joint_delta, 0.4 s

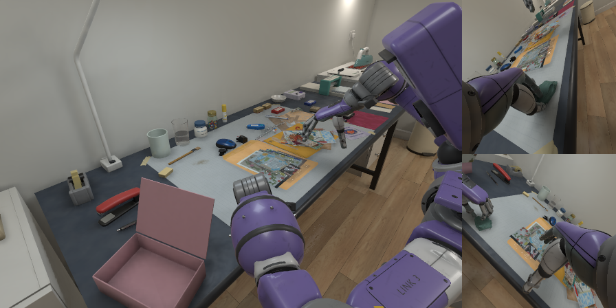R joints 148 35 -72 126 -98 96 -104, 460 -30 162, -1 0 -100, 97 26 -1, 96, tips 15 -12 123, 21 106 124, 4 106 125, -13 107 122. L joints 132 82 -89 120 106 -50 -23, 494 232 16, 7 -9 -99, -57 81 -11, 13, tips 16 -40 124, 21 -68 125, 4 -68 125, -13 -68 122. Torso joints 177. Camera 176 649 526, 62 -60 -51, -71 -71 -4

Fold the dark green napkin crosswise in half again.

R500500500500500500500500t500500500i500500500m500500500r500500500 L498499499500499501500487t499497499i500510500m500512501r500512500
